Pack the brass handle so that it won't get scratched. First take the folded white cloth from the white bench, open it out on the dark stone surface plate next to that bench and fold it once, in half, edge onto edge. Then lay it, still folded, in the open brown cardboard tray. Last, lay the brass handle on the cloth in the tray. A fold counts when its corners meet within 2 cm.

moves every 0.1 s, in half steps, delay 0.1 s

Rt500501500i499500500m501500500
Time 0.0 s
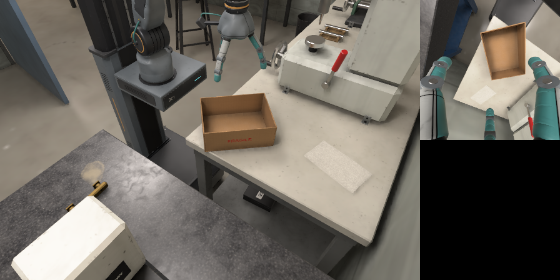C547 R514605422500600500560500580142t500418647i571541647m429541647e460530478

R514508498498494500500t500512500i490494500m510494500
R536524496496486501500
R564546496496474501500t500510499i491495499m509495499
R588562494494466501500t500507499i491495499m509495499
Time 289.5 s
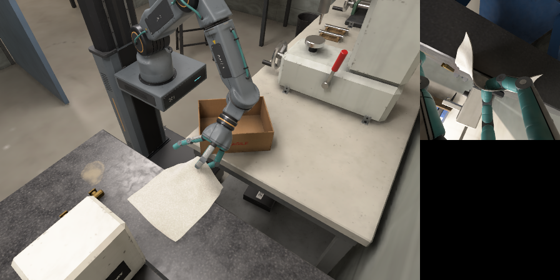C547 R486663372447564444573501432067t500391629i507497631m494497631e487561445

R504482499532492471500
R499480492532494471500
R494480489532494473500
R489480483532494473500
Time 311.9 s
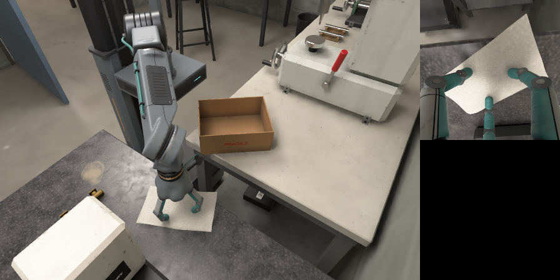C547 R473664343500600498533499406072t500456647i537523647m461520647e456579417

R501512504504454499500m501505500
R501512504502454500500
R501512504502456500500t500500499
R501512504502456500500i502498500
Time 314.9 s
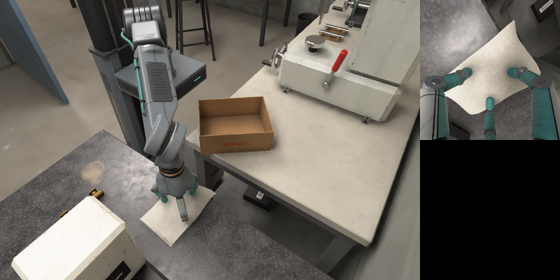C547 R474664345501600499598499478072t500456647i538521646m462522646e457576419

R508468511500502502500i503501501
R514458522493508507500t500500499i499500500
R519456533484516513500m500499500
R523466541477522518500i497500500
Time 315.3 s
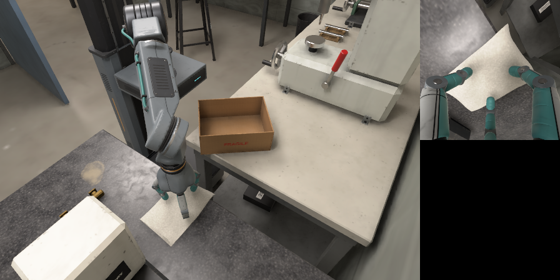C547 R475660347499600498597500476074t500456647i541522647m462523647e457573420

R525474545471526523500
R527480544470528525500i499500500
R528484546470528525500
R527488544467528523500
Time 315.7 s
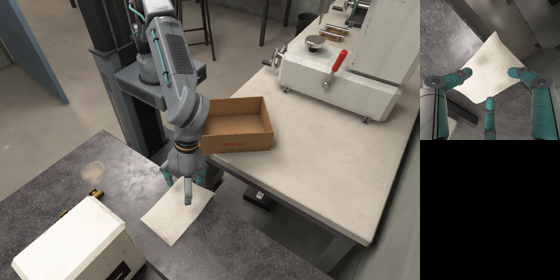C547 R478656353487598485593507463073t500456646i538522647m462523647e463562430

R525492545467526523500
R525498545465524524500
R525502545463522524500
R525510543461520524500
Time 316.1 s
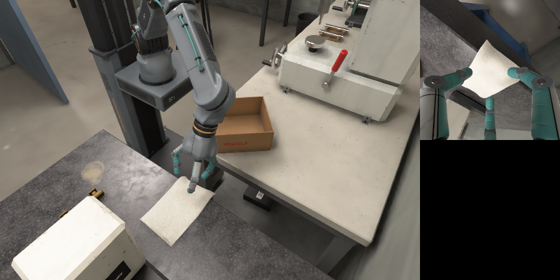C547 R482654360471591471585511448072t500456646i538522647m462522647e470557438

R525514541461518524500
R522520539461516524500
R520524539459516525500
R517528534459514523500
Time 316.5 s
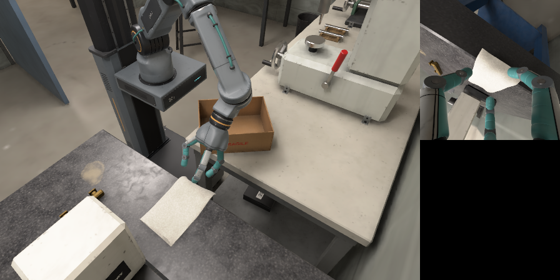C547 R486656366455578456577510437072t500456646i538522647m462522647e479557443

R517530528459512523500
R511536519461508524500
R506540513463506524500
R503538506469504523500
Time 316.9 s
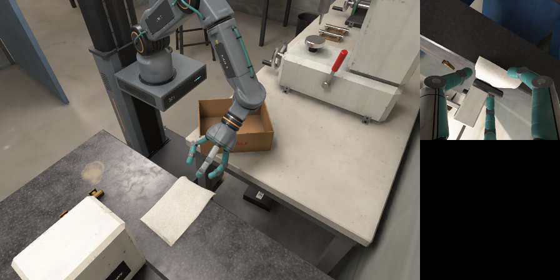C547 R488661371442560445571504430072t500456646i538522647m462522647e490564444

R500534502473504519500
R498524500482502513500
R498514500
hold
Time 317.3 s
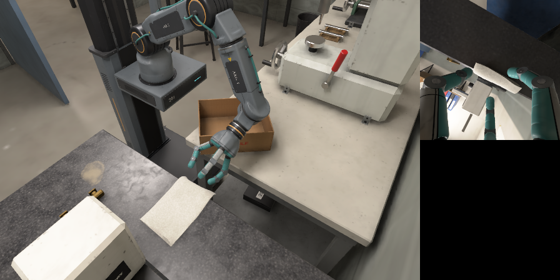C547 R488666371435543438569501428072t500456646i538522647m462522647e497574442

R498500500498500502500
hold
hold
hold
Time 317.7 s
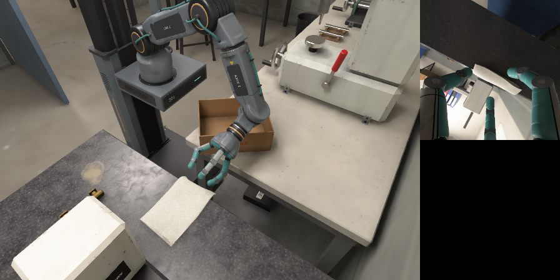C547 R488667371434541437569501428072t500456646i538522647m462522647e498576442

Rt500482500i494497500m505496500
Rt500489501
Rt500481499
Rt500477495m502499500
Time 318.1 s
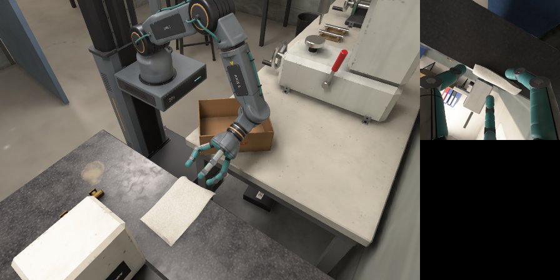C547 R488667371434541437569501428074t500443647i534520647m466519647e498576442

Rt500477495
Rt500483496
Rt500490497
Rt500491498
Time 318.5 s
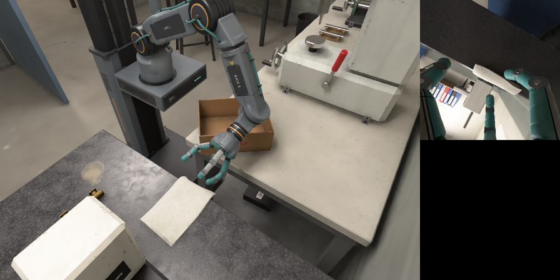C547 R488667371434541437569501428090t500417642i533519647m467519647e498576442

Rt500492498
Rt500493498
Rt500493497
Rt500493497
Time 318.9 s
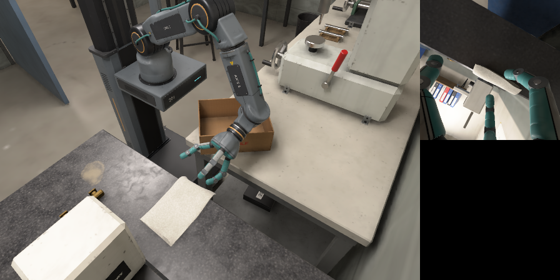C547 R488667371434541437569501428097t500407639i533519647m467519647e498576442

Rt500493497
Rt500494497
R493502493t500494497
R481506481t500494496
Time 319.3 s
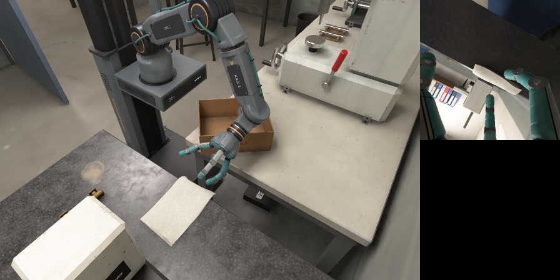C547 R488667371434541437569501428102t500398635i533519647m467519647e498576442

R471508468498500498500t500494496
R466508463t500494495
R468504465t500495496
R471498470t500495496
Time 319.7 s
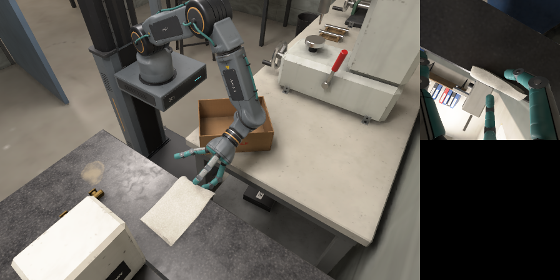C547 R484668366434541437569500428108t500390630i533519647m467519647e496577439

R478488479
R486478488t500498498
R493472497t500500499
R498470502t500501500
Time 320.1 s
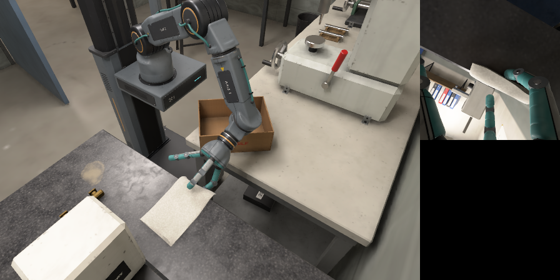C547 R481667362434541437569500428111t500386626i533519647m467519647e493577436

R501474504t500499500
Rt500499500
R500490502t500498499
Rt500500499
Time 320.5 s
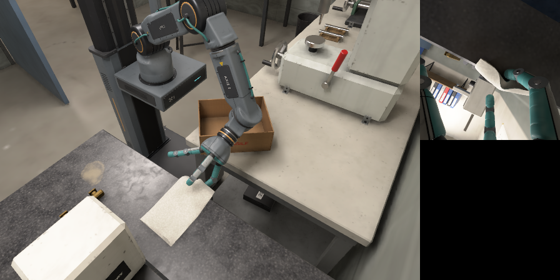C547 R481663363434541437569500428110t500386626i533519647m467519647e492574438

Rt500501500
R500498500t500503502
Rt500504503
R496502503
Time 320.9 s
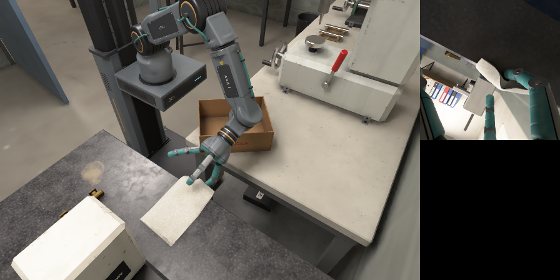C547 R481663363434541437569500428109t500388627i533519647m467519647e492573438

R491506507500498500500t500502501
R485506508
R483502507
R487500506
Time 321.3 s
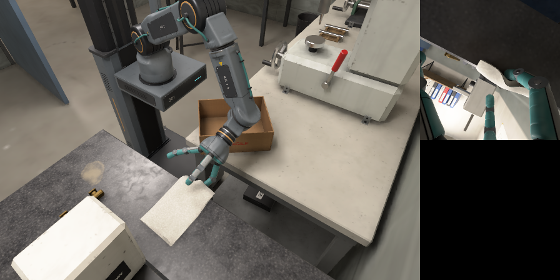C547 R480664364435541436570500429107t500391629i533519647m467519647e492573438

R492498503
hold
hold
R504492497498502500500
R508486497
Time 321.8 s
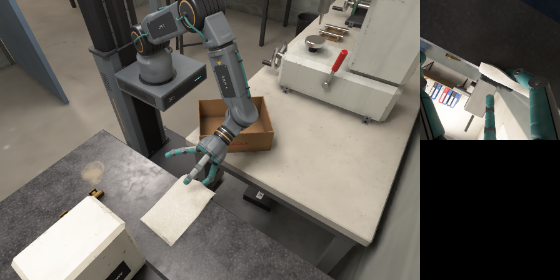C547 R478664364435541436570500429107t500391629i533519647m467519647e491573438

R508486497
hold
hold
hold
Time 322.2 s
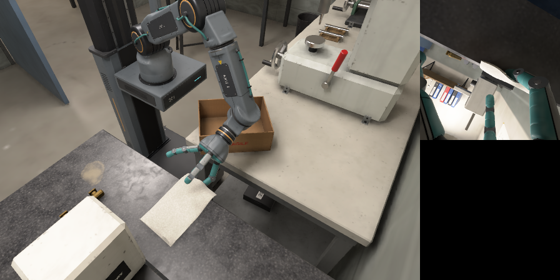C547 R479662363434540436569500428107t500391629i533519647m467519647e491573438

hold
Ri493496502m507496502
Ri489493499m511494499
Ri494496498m515492495
Ri490495499m515492494
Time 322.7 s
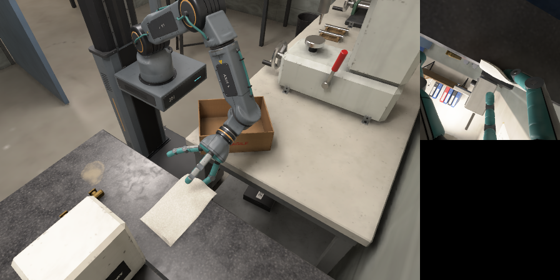C547 R480662364434540436570500428097t500391629i528515647m475515647e491573438

Ri491495499m514492493
R498498500i491496500m513492492
Rm513492491
Rm512493491
